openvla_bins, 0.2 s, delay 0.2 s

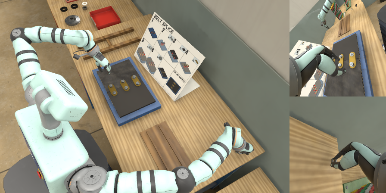R 449 261 1036, 0 55 83, 99 12 -8, 5, tips 13 27 105, 13 52 106, 6 37 55. L -208 -128 1150, 0 56 83, -89 -38 26, 17, tips 13 -19 104, 13 -61 105, 5 -37 62. Base. Camera 1887, 0 -55 -83

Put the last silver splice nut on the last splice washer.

111 113 117 128 120 116 0 128 128 128 128 128 128 128 128 128 128 128 128 128 128 128 55 128 128 128 128 128 128 128 128 128 128 128 128
